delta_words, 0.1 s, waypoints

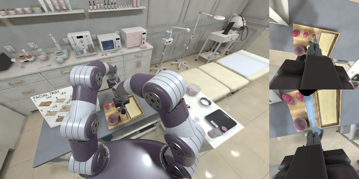R -90 567 337, -6 99 13, 91 0 41, 6. L -161 572 501, -3 100 6, 91 1 41, 7. Base. Head 0 48. Camera 803, 0 75 67, 100 0 0

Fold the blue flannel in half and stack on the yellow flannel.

R left 1 tipaway 0 close 1 L near 1 tipaway 0 close 1 B516467500 E498500
